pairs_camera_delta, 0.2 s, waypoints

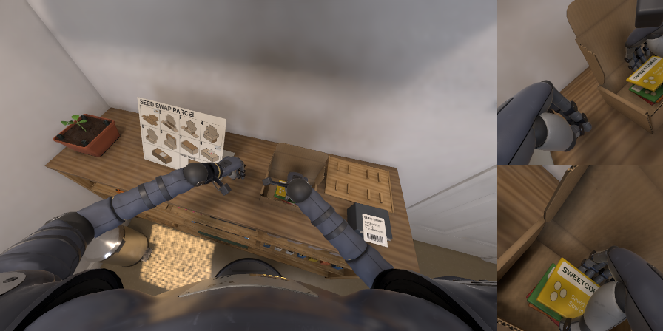R 169 102 743, 1 58 82, 29 -78 55, 68, tips 15 5 125, 21 88 125, 5 88 125, -13 88 121, -27 85 109. L -29 44 707, 29 46 84, -60 77 -22, 0, tips 12 -50 121, 21 -47 124, 5 -53 125, -13 -50 121, -28 -53 109. Base. Head 0 56. Camera 1547, 0 -56 -83

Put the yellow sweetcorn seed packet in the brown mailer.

R: position x=+0 y=+5 z=+8 rotation rx=+0.2 ry=-0.1 rz=+0.0 grip=-15 thumb thumb_x=-1 thumb_y=+13 thumb_z=+0 index index_x=+0 index_y=-6 index_z=+0 middle middle_x=+0 middle_y=-4 middle_z=+0 ring ring_x=+0 ring_y=-2 ring_z=+0 little little_x=+0 little_y=+0 little_z=+0 | L: position x=+0 y=+0 z=+0 thumb thumb_x=+8 thumb_y=-29 thumb_z=-19 index index_x=-2 index_y=+18 index_z=-11 middle middle_x=+0 middle_y=+12 middle_z=-7 ring ring_x=+0 ring_y=+0 ring_z=+0 little little_x=+0 little_y=-1 little_z=+0 | base forward=+0 left=+0 turn_left=+0.0
